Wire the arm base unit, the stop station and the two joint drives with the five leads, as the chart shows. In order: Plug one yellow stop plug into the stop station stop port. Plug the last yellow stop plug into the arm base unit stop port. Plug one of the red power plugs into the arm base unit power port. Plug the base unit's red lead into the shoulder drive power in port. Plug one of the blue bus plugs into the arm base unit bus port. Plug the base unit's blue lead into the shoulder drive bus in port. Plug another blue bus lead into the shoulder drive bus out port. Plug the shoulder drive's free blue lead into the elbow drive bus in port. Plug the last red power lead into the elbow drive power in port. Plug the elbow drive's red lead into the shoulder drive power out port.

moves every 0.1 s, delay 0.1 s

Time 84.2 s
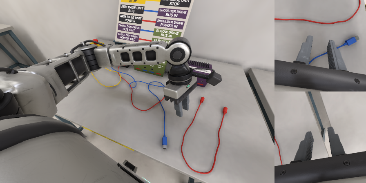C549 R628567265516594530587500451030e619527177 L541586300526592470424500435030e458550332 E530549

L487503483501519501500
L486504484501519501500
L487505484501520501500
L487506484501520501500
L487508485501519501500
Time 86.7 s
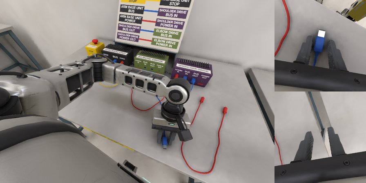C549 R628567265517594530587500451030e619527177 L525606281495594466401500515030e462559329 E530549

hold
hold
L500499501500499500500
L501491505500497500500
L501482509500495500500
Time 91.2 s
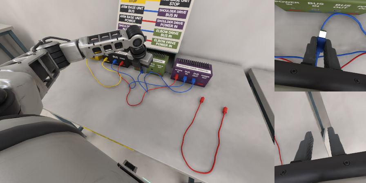C549 R628567265517594530587500451030e619527177 L508593370518594529586500449015e430547329 E530549

L501510510500489500500
L501510508500493500500
L501508506
L502506503
L501503502
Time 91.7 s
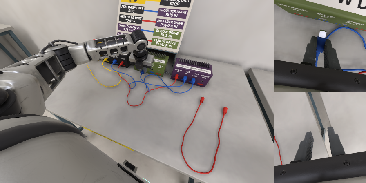C549 R628567265517594530587500451030e619527177 L508598374513594531593500462015e434549330 E530549

hold
L500500500
hold
hold
hold
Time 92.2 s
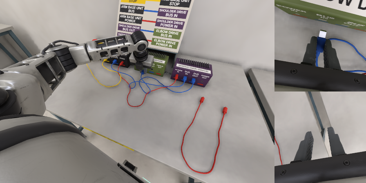C549 R628567265517594530587500451030e619527177 L509598375513594532593500462015e435550330 E530549

hold
L500499507498499501500
L501499512496499502500
L502499512497499502500
L502500509
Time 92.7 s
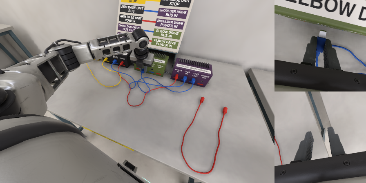C549 R628567265517594530587500451030e619527177 L509598378511595528593500463015e437549331 E530549

L502499507
L503500507
L504500508
L504500510
L504500510
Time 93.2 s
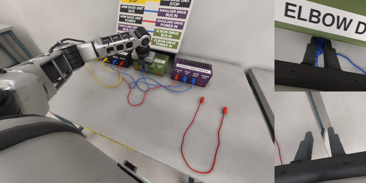C549 R628567265517594530587500451030e619527178 L510598381510596527593501464015e441549332 E530549

L505500512
hold
hold
L502500504
L500500501
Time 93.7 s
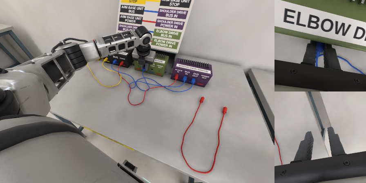C549 R628567265517594530587500451030e619527178 L511598383509596526593501463015e443549333 E530549

L500500499e494497500
L499500498
hold
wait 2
L500500500500500500500
hold
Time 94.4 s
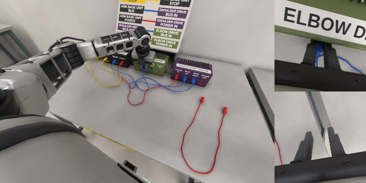C549 R628567265516594530587500451030e619527177 L510598382511595529593501464015e441548332 E530549

hold
hold
L499500499500500500515
hold
hold
hold
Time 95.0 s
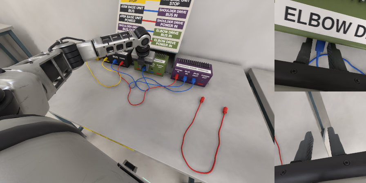C549 R628567265517594530587500451030e619527177 L510598382511595529593500463030e441548332 E530549

L500495498
L499484493
L503475486500501500500
L513473477500503500500
L526477471500504500500
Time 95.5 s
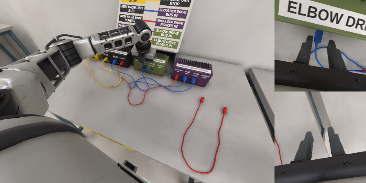C549 R628567265517594530587500451030e619527177 L511591378511595529593501463030e440546332 E530549

L536486469500504500500
L542494470500504500500
L543499471500504500500e533499502
L544500471501505499500
L543500471501505499500
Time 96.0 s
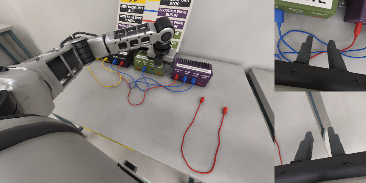C549 R628567265517594530587500451030e619527177 L531585362513595528590501455030e452545334 E530549

L543500471500504500500
L543500471500504500500
L544500470501505499500
L544501471501505499500e538496490
L543503471501504499500
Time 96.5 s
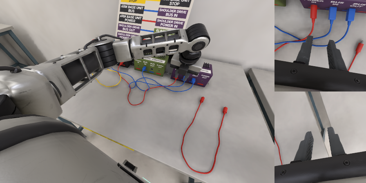C549 R628567265517594530587500451030e619527177 L555585346517595528585500448030e472546331 E530549

L542508472500504499500
L540513473500505499500
L535516476501504499500
L528516481501503499500
L519515487500503500500
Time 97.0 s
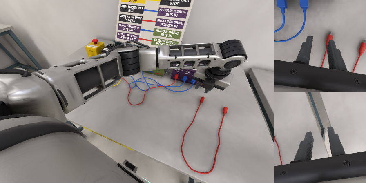C549 R628566265517594530587500451030e619527177 L576591332520594528581500442030e492546323 E530549

L511511492500502500500
L506505496
hold
hold
hold
L500512500
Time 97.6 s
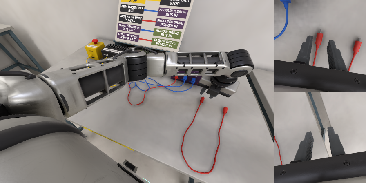C549 R628566265517594530587500451030e619527177 L580595329520594527580500440030e497548318 E530549

L500523500
L501525500
L501520500
L500514500
L500507501
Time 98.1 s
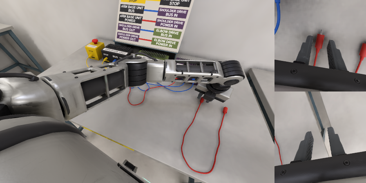C549 R628566265517594530587500451030e619527177 L580604329520594527580500440030e497552317 E530549

L500503500
hold
hold
L500501499500500500470
hold
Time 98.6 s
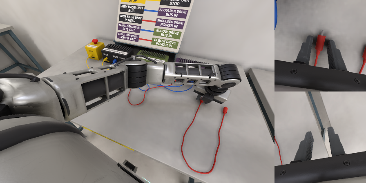C549 R628566265517594530587500451030e619527177 L580606330520594528580500440030e497553316 E530549

hold
hold
L499499501
L496488502e497492506
L492475505500499500500e493485511
L484464510500497500500e486484515
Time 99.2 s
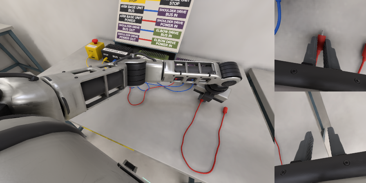C549 R628566265516594530587500451030e619527177 L579603330520594528580500440013e496552317 E530549

L475462515500496500500e480486518
L465468519500496500500e470489521
L458478522500496500500e463493521
L454489524499497501500e458498519
L453496524499497501500e455500516
